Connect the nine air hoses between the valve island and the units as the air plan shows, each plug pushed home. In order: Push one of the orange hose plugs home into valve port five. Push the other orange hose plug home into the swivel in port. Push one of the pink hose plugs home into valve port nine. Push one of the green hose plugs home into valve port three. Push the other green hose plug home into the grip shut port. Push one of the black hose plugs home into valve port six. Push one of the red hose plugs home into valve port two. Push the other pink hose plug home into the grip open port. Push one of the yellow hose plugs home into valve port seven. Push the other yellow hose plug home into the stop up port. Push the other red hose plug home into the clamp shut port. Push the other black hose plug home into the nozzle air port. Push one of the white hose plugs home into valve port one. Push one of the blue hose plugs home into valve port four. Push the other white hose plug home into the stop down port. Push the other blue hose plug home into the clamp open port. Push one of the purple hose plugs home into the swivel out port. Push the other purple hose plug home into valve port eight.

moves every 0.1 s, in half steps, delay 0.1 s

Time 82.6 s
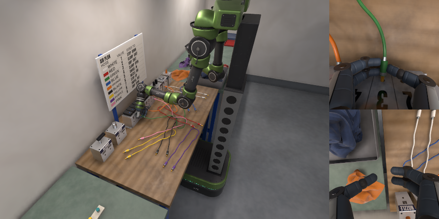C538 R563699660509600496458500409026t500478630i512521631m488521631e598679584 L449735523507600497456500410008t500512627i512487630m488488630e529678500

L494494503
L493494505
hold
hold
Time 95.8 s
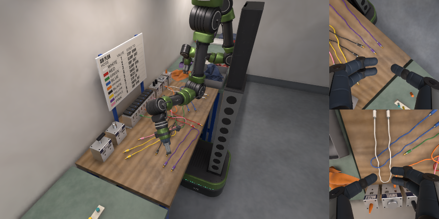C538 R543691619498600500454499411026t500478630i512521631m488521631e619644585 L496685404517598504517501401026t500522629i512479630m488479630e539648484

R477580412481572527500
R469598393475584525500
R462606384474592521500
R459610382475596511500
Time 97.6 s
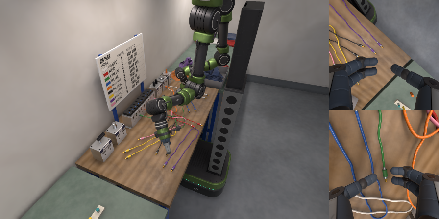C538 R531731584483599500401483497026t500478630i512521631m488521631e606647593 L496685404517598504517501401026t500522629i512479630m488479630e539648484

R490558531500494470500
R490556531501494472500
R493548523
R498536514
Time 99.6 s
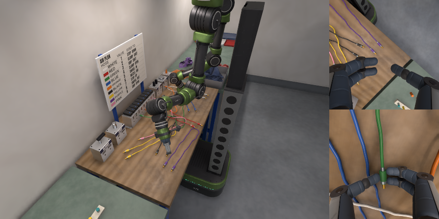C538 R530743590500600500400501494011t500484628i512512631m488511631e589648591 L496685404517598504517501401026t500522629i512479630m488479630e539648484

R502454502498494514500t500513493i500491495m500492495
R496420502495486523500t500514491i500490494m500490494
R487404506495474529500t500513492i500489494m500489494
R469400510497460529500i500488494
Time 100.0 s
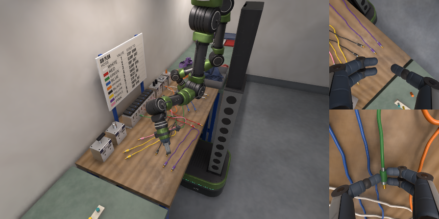C538 R529735590493600499401493490008t500487627i512512630m488511630e595648592 L496685404517598504517501401026t500522629i512479630m488479630e539648484

R447420515500446520500t500511494
R428446519505432507500
R406470520510420497500
R388488520515414488500
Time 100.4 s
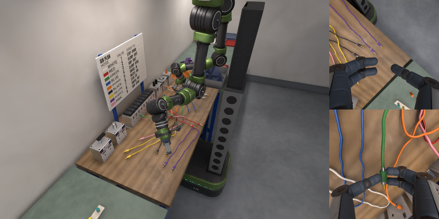C538 R520723592484599495409483461007t500487627i512512631m488511630e599648592 L497685404517598504517501401026t500522629i512479630m488479630e539648484

R373498518516410486500
R369506518518412484500
R383520516514420484500
R405536518510430487500
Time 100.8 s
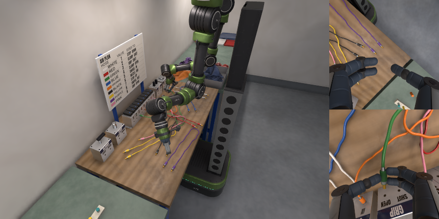C538 R501723595494600498438494422007t500487627i512512631m488511630e580648591 L496685404517598504517501401026t500522629i512479630m488479630e539648484

R435546516507448491500
R463546513503468496500
R483534508
hold
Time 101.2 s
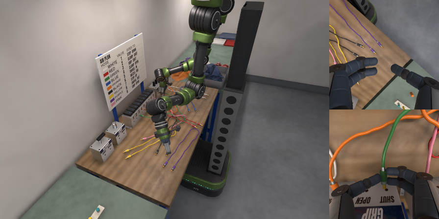C538 R490730597500600500461500408007t500487627i512512631m488511630e564644589 L496685404517598504517501401026t500522629i512479630m488479630e539648484

hold
R502502502500500500500
hold
hold
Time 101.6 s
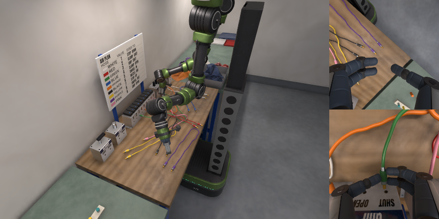C538 R489732598500600500462500407007t500487627i512512631m488511630e563644589 L496685404517598504517501401026t500522629i512479630m488479630e539648484

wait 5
R502500502
hold
hold
R502498502
Ri500488493
R500498502
R490502503
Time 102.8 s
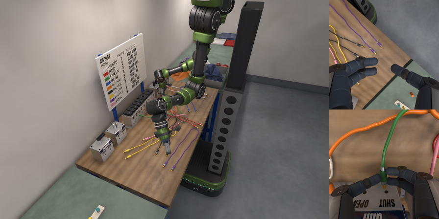C538 R489732598500600500462500407007t500487627i512511631m488511630e562644589 L496685404517598504517501401026t500522629i512479630m488479630e539648484

R478504505
R477506507
R479504509
R485504508
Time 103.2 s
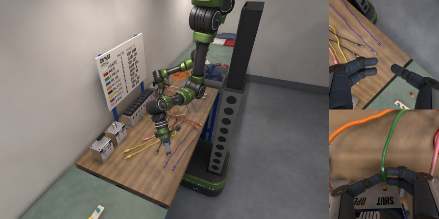C538 R486733598500600500462500407007t500487627i512511631m488511630e559642589 L496685404517598504517501401026t500522629i512479630m488479630e539648484

R485500508
R485500510
R485498510
R487498508t500510495i500488492
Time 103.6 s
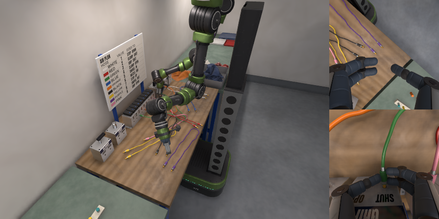C538 R484733600500600500462500407007t500487627i512511630m488511630e555641589 L496685404517598504517501401026t500522629i512479630m488479630e539648484

hold
hold
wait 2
R500498502t500506498i500494497m500494497
R504498500t500500499i500499500m500499500
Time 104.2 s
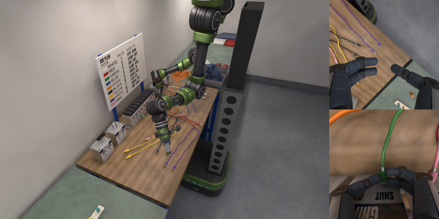C538 R483733600500600500462500407007t500487627i512511630m488511630e553640589 L496685404517598504517501401026t500522629i512479630m488479630e539648484

R512498497t500499500i500501500m500501500
R519500492t500497500i500502500m500503500
Ri500502499
R515500494
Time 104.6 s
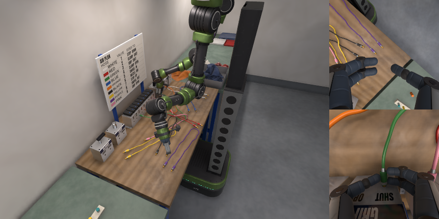C538 R484733599500600500462500407012t500484628i512513631m488513631e555641589 L496685404517598504517501401026t500522629i512479630m488479630e539648484

Rt500500499
Rt500501500i500502500m500503500
Rt500500501i500502500
Rt500499502
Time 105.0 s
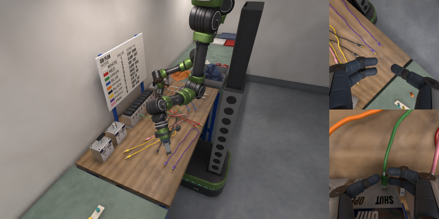C538 R485733599500600500462500407014t500484628i512515630m488515631e557641589 L496685404517598504517501401026t500522629i512479630m488479630e539648484

hold
Rt500504501i500495501m500495500
Ri500495500
Rt500505500i500495500m500495500
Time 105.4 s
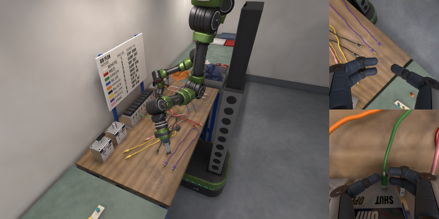C538 R485733599500600500462500407013t500485630i512514631m488515631e556641589 L496685404517598504517501401026t500522629i512479630m488479630e539648484

Rt500500499i500495500
Rt500499500i500495500m500500499
Ri500494499
Ri500494499
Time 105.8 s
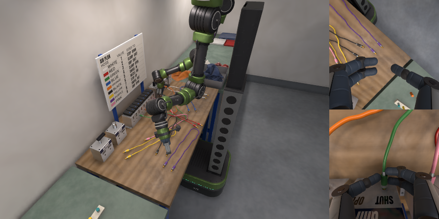C538 R485733599500600500462500407010t500485630i512510631m488513631e556641589 L496685404517598504517501401026t500522629i512479630m488479630e539648484

R500500502i500494499
R497498504i500494499
R489496509t500503498i500497498m500499500
R481496512t500509495i500494496m500495498
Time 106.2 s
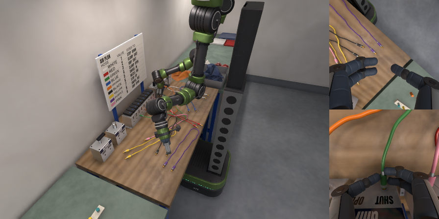C538 R485733599500600500462500407009t500484630i512507632m488513630e556641589 L496685404517598504517501401026t500522629i512479630m488479630e539648484

R474494515t500514491i500490493m500491495
R469492514t500515490i500487491m500489494
hold
R487494508
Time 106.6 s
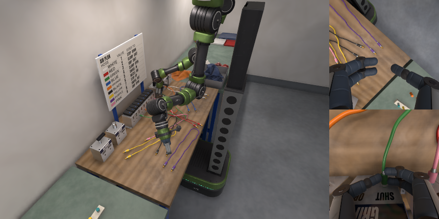C538 R483733600501600500462501407005t500488628i512508631m488512630e553640589 L497685404517598504517501401026t500522629i512479630m488479630e539648484

R496494502t500512492
R502496498
R502496498
hold
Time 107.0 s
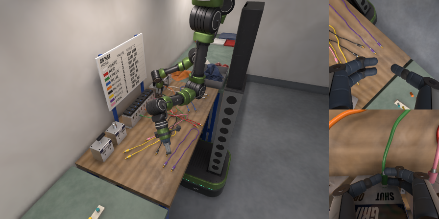C538 R483733600500600500462501407005t500488628i512507631m488512630e554640589 L496685404517598504517501401026t500522629i512479630m488479630e539648484

R502496500
hold
hold
Rt500509495i500491495m500492496
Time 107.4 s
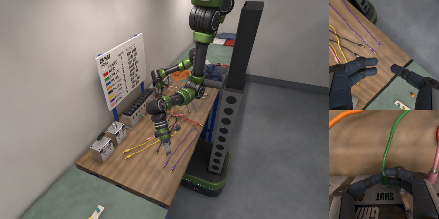C538 R483733600500600500462500407004t500488628i512507631m488512630e555641589 L496685404517598504517501401026t500522629i512479630m488479630e539648484

Rt500508495m500493496
hold
R500494498
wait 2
Rt500510494
R502496500t500511494i500490494m500492496
Rt500512492i500489493m500491495
